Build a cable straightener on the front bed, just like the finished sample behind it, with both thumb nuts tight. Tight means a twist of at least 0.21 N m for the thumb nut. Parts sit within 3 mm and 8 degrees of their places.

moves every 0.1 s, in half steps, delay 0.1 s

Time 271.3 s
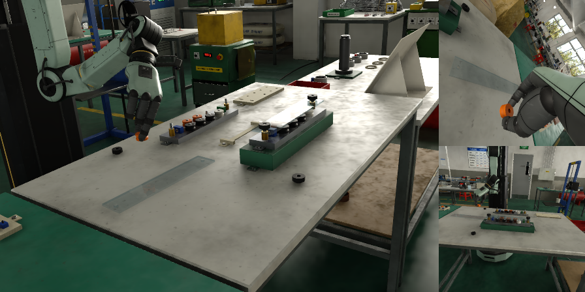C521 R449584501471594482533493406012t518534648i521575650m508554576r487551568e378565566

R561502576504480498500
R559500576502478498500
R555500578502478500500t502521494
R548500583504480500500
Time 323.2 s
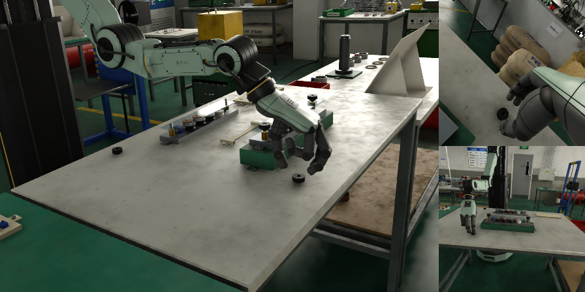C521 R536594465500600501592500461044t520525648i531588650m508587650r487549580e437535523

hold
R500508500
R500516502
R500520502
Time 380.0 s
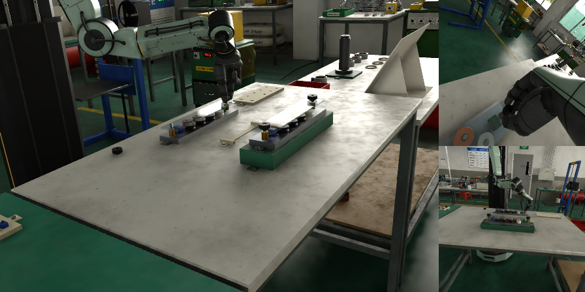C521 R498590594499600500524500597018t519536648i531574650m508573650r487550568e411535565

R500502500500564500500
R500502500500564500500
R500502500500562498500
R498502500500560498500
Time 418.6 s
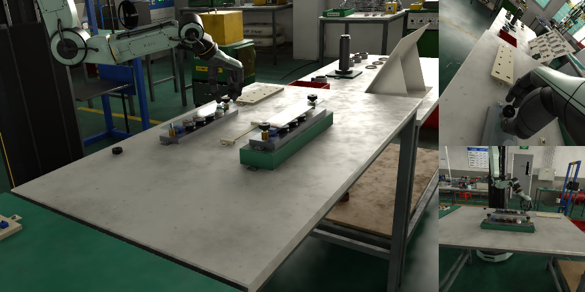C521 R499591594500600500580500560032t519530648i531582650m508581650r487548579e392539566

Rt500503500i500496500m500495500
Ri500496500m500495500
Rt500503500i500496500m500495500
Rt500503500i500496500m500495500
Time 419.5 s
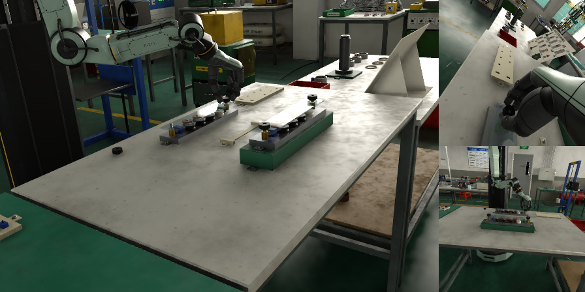C521 R499591594500600500580500560021t520534649i531575650m508574650r487548579e392539566

Rt502519494i499491497m499489496
Rt501520494i498490497m499489496r500500496
R500500500500504500500t502521494i498490497m499488495r500500497
R500498500500510500500t502523492i498489496m500487494r500500497
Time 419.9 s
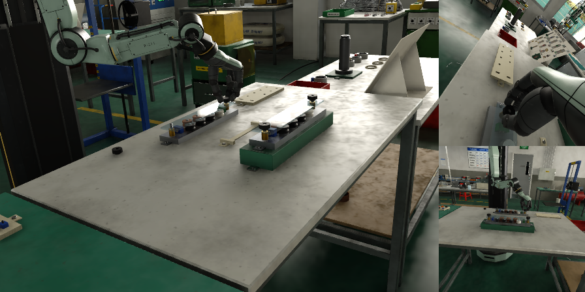C521 R499591594500600500580500560017t519536648i531573650m508572650r487548575e392539566

R500498498500518500500t503526491i498487496m499486494r500501497
R500498500502522500500r500501497
R500498500500522500500t504526491r500501497
R502498498500522500500m500485493r500501497
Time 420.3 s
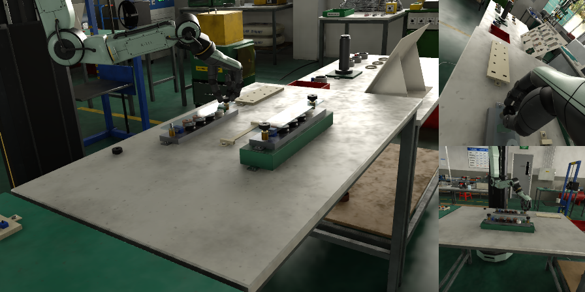C521 R499591595500600501587500549016t517537648i531572650m507573650r487549571e389539566

R502500498500524500500
R502500498500524500500t508527491i498489496r500501498
R502498498500524500500
R500498498500522500500
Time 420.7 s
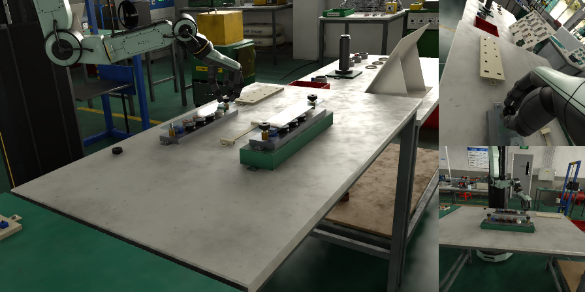C521 R499591595500600501594500533017t515536648i531572650m508573650r487551568e387539567

R500500498500518500500
R500498498498514500500
R500498498t510527491m499484493r499501500
hold
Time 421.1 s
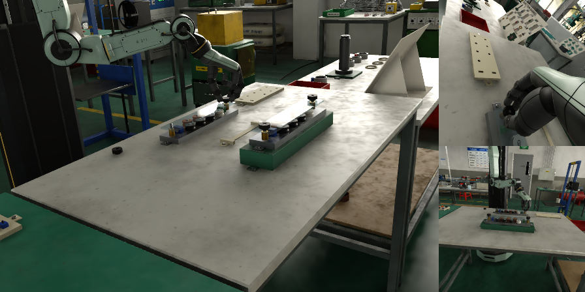C521 R499591594500600501598500522017t515536648i532572650m509573650r487551567e386540567

R500498498500502500500
hold
Rt511527490
hold
hold
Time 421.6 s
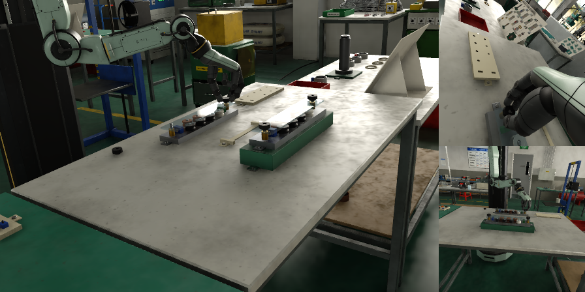C521 R499591594500600501598500521017t516536648i532572650m509573650r486552567e386540567

hold
hold
Rt511527490i497488495m498483492
hold
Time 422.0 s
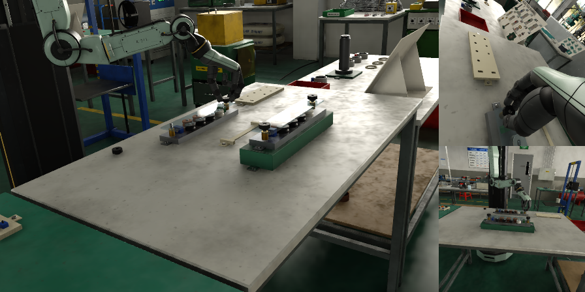C521 R499591594500600501598500521017t517536648i532572650m509573650r486552567e386540567

hold
hold
hold
hold
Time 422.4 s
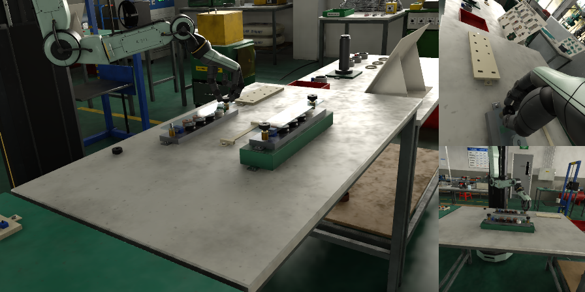C521 R499591594500600501598500522017t518536648i532572649m508572650r486552567e386540567

Rt511527491i497488496
hold
hold
hold
hold
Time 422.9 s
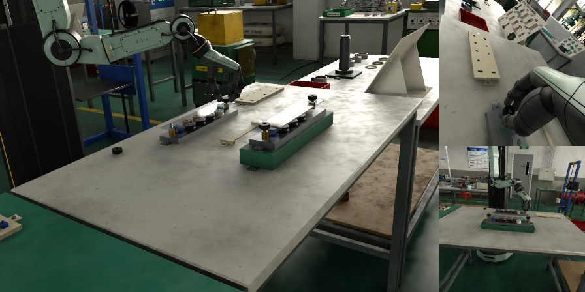C521 R499591594500600501598500522017t519536648i531573650m508572650r486552567e386540567

R500500498500506500500
R500500498500512500500t511535486i497484494m498481490
R500500498500518500500t511537485i496483494m498480490
R500500500500522500500
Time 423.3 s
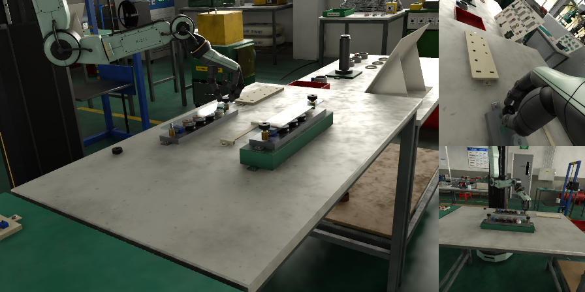C521 R499591594500600501599500516016t520536648i532572650m507571650r486552567e386540567

R500498500500524500500i496483493m500482491
R500498498500524500500
R500498498500524500500
R500498498500524500500
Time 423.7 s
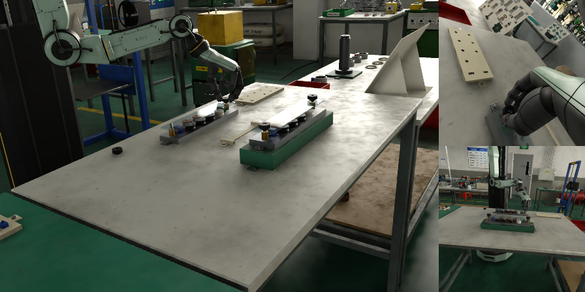C521 R499591594500600501600500499016t520537648i530573650m506571649r486552567e385540567

R500500500500524500500
R500500500498524500500
R500498500498520500500
R500498498500514500500
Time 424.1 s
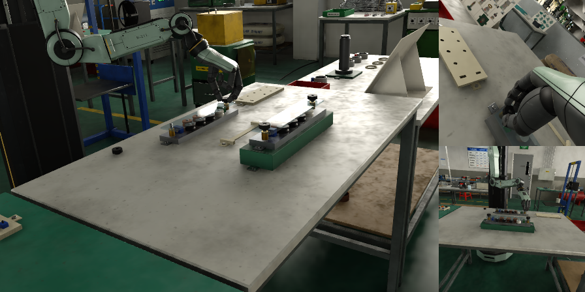C521 R499591594501600501598500483016t519536648i530573650m506571649r486552567e386540568

R500500498500508500500
hold
hold
hold
hold
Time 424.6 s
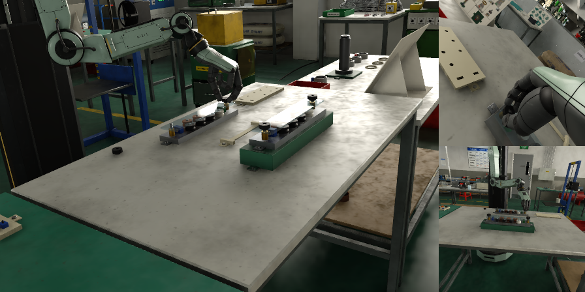C521 R499591594501600501598500479016t519536648i530573650m506571649r486552567e387540568

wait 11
Rt510537485
hold
Rt507525492i498488496m500488494
Rt502506499i500497499m500497499
Rt500499500i500501500m500501500
hold
R500500500500502500500t501500500i499501500
Rt501500500i500501500m500501500
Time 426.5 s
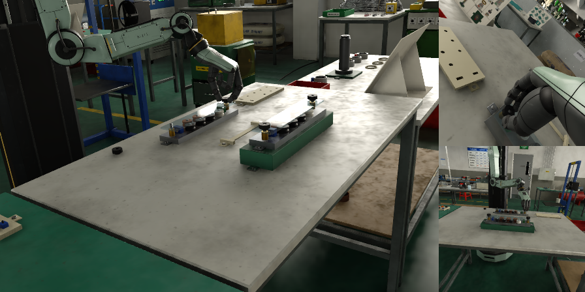C521 R499591594501600501598499478020t518534649i531575650m506572650r486552567e387540568

Rt501497500i500503500m500504500
Rt501494500i500508500m500510500r500498504
Rt501491500i500510500m501512500r500499506
Ri500509500m501510500r501499506
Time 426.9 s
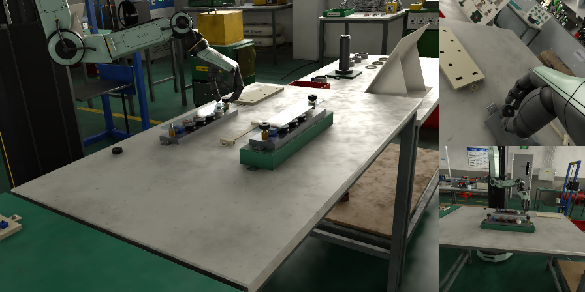C521 R499591594501600501597499478031t519530649i531580650m506579650r486550570e387540568

Rm501506500r501499507
Rt500499500
Rm501501500r500499505
hold
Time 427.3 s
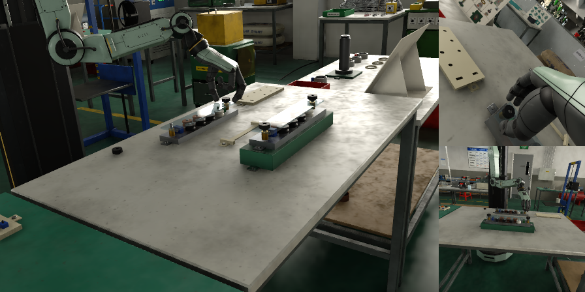C521 R499591594501600501597499478044t519524649i531587650m508587650r487549578e387540568

hold
R500498500
R500496500
R498490500
R498484500
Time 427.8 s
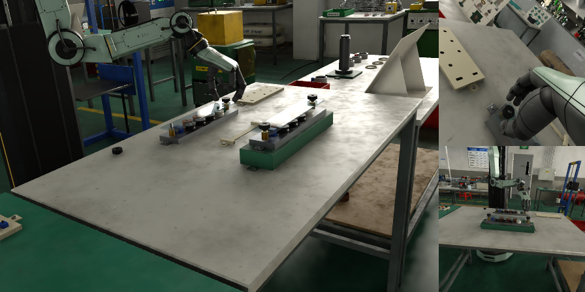C521 R499590594501600501597499478044t519524649i531587650m508587650r487549580e387539568

R500478500
R500474500
hold
R500496500
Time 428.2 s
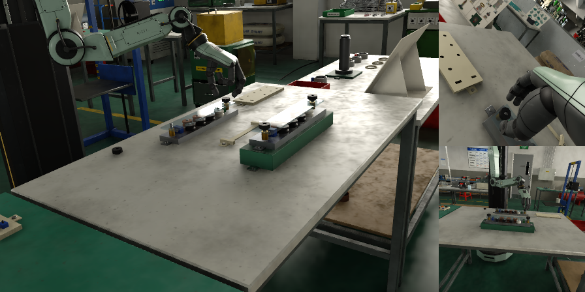C521 R499586594501600501597499478044t519524649i531587650m508587650r487549580e387539568

hold
hold
B498500500
B490500500
B478500500
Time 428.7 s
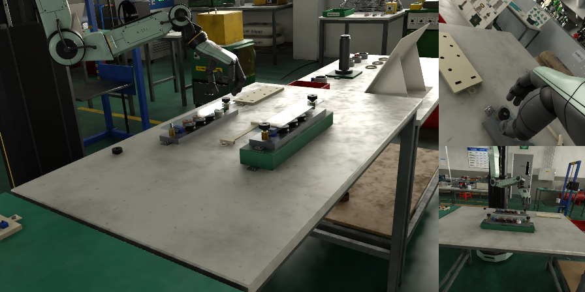C521 R499585594501600501597500478044t519524649i531587650m508587650r487549580e387539568

B466500499
B456500499
B451500499
B451500499
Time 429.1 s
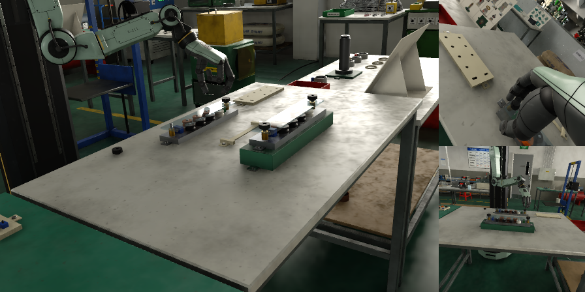C521 R488585603500600501598500478044t519524649i531587650m508587650r487549580e376539578

B455500499
B463500499
B475500500
B488500500
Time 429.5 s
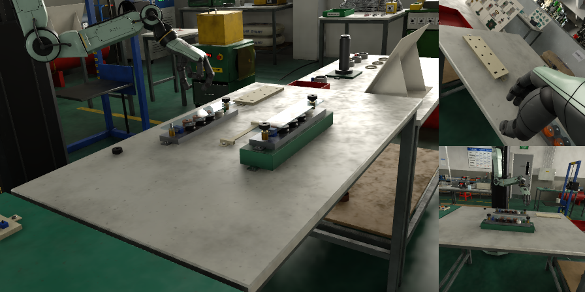C521 R473585616501600500597499478044t519524649i531587650m508587650r487549580e361539590

hold
hold
hold
hold
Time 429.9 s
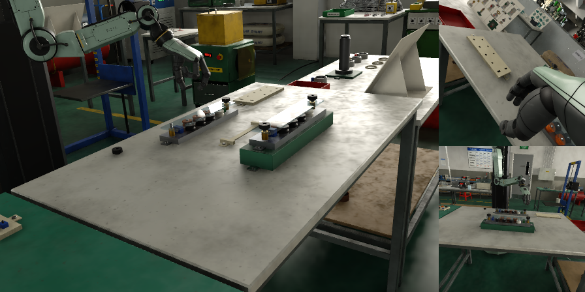C521 R471585618501600501597499477044t519524649i531587650m508587650r487549580e359539592

hold
hold
hold
R494494485
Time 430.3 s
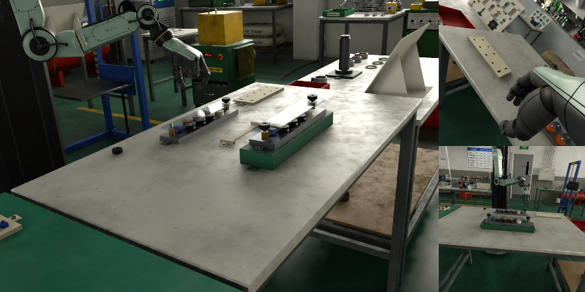C521 R471585618501600501597499478044t519524649i531587650m508587650r487549580e359539592

R486488467
R480488448
R478490430
R481494420
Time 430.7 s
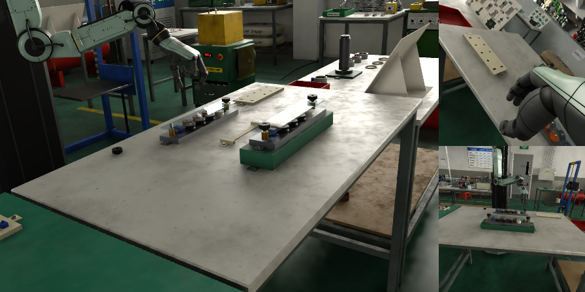C521 R468583611501600501597500478044t519524649i531587650m508587650r487549580e355540591

R482500414
R482500412
R482500412
R484498411
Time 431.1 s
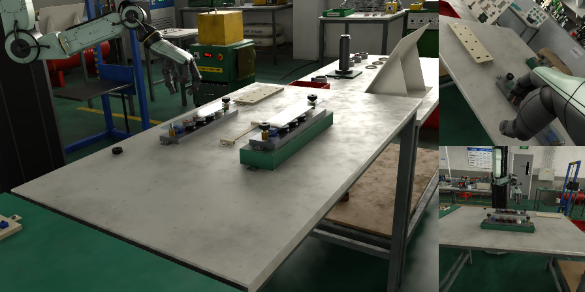C521 R464582592501600501598500478044t519524649i531587650m508587650r487549580e348540589

R480498412
R472502417
R465506420
R461506422
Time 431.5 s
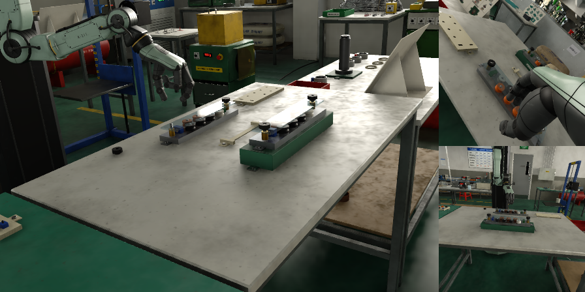C521 R459582573501600502598500478044t519524649i531587650m508587650r487549580e345540591

R461504424
R461504422
R461504422
R457504424
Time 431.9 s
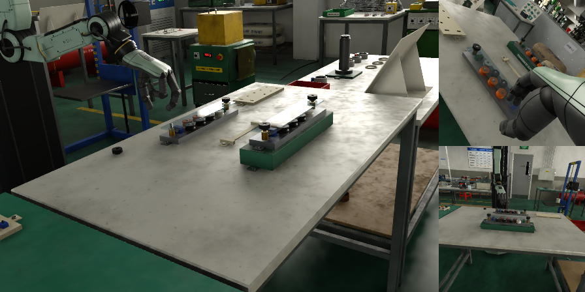C521 R450583555501600501598499478044t519524649i531587650m508587650r487549580e342539594

R452502429
R444498434
R441496438
R441498440
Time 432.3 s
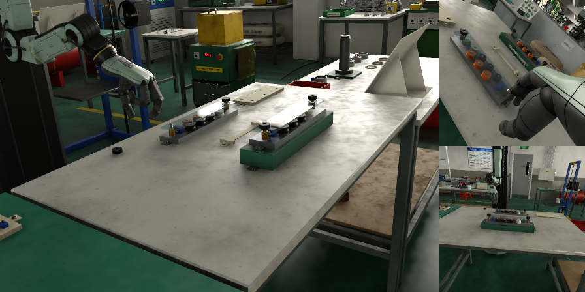C521 R439584539501600501597499478043t519524649i531587650m508587650r487549580e344539596

R445504444
R460522450
R475540459
R486544469
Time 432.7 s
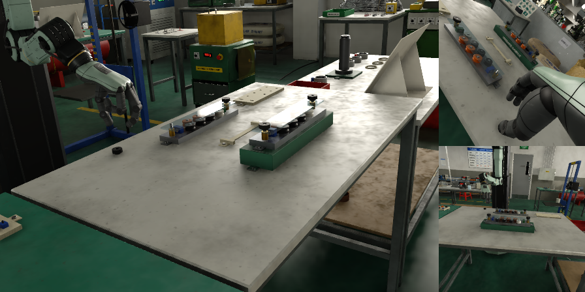C521 R428585527502600501597499478044t519524649i531587650m508587650r487549580e346539597

R492538481
R497526490
R500514498
R500506500
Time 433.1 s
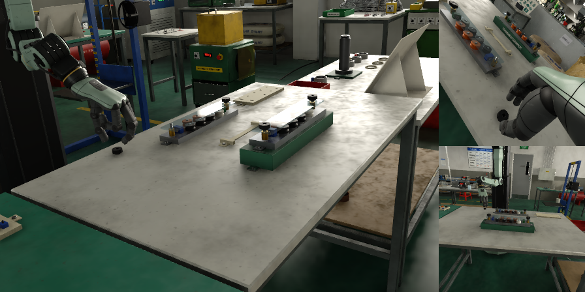C521 R425594522501600501597499478044t519524649i531587650m508587650r487549580e347540595

hold
hold
hold
R500508500500498500500
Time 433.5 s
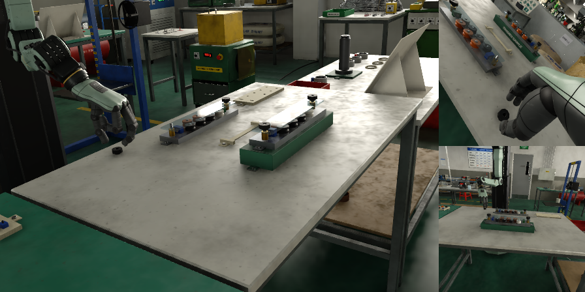C521 R425594522501600501597499478044t519524649i531587650m508587650r487549580e347540595

R500516500500496500500
R500518500500496500500
R500518500500496500500
R500520500500496500500
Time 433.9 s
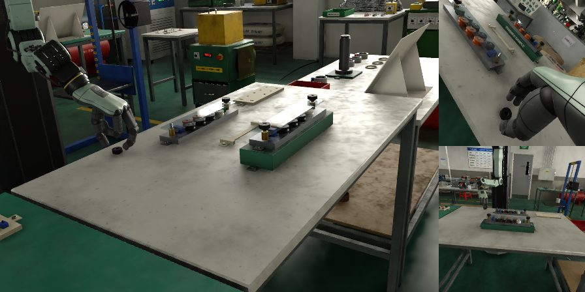C521 R425598522501600501598500480044t519524649i531587650m508587650r487549580e348540595

R500518500500496500500
R500510500
hold
hold
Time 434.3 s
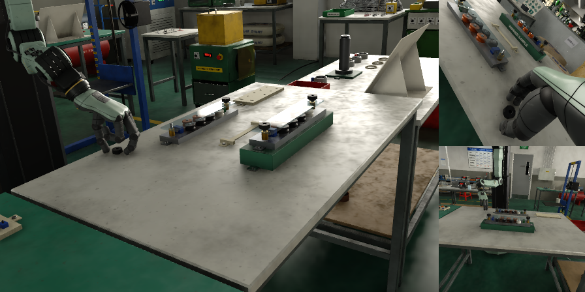C521 R425601522501600501598500482044t519524649i531587650m508587650r487549580e348540594

Rt500502500i500499500m500498500
Rt500506500i500495500m500495500
Rm500495500
Rt500505500i500495500m500495500
Rt500504500i500495500m500495500
Rt500504500i500495500m500495500
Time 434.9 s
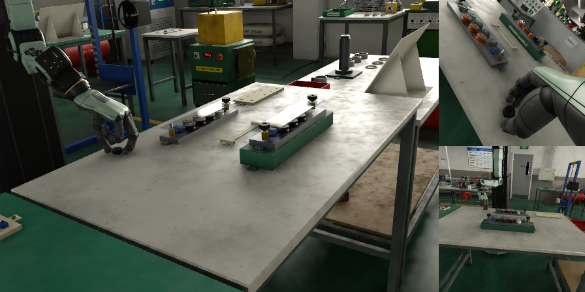C521 R425601522501600501598500482033t519530649i531582650m508582650r487549580e348540594

Rt500504500i500495500m500495500
Rt500505500i500495500m500495500
Rt500505500i500495500m500495500
Rt500499500i500495500m500500499
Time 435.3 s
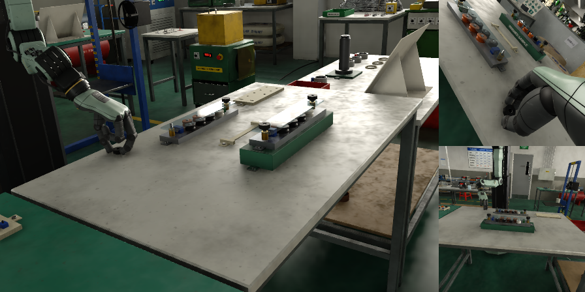C521 R425601522501600501598500482022t520534649i531576650m508576650r487549580e348540594

Rt500504499i500499500m500498499
Rt501511497i499497499m500496498r500500497
Rt501516496i499496498m499494498
Rt501512497r500500496
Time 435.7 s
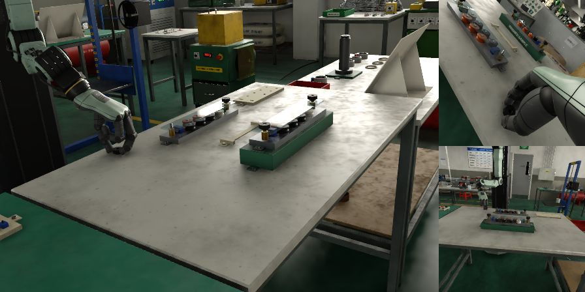C521 R425601522501600501598500482020t520535649i531574650m508575650r487549579e348540594

Ri499494498m500493498r500500497
Rt501511497m500493498r500500497
Rt501512497r500500497
Rr500500497
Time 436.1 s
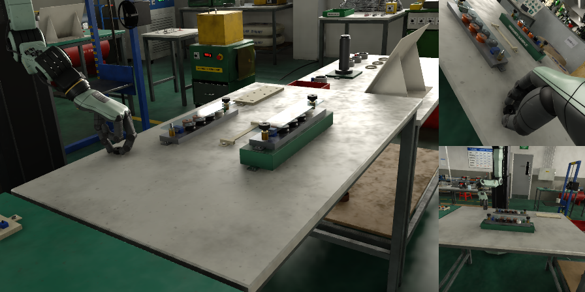C521 R425601522501600501598500482019t520536649i531574650m508575650r487549574e348540594

Rr500501497
R500498500t501513496i499494498r500501497
R500486498m500493497r500501497
R500472498i499493498r500501497
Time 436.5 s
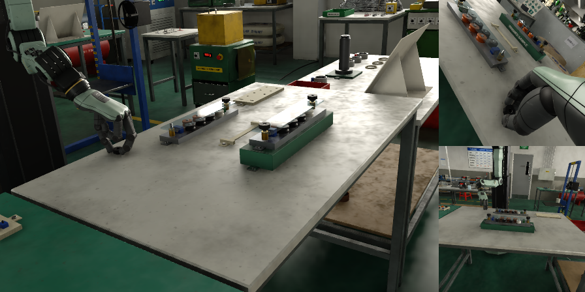C521 R425601522501600501598500482019t520536649i531574650m508575650r487550571e348540594

R500466498t501514496
R498470500r500501499
R498482500
Rt501515496m499492497
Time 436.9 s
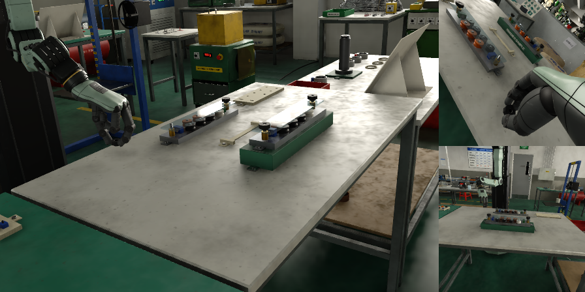C521 R425594521501600501598499482019t520536648i531574650m508575650r487551568e348540594

hold
Ri499493498
R502500500500498500500m500492497
R506496501500492500500
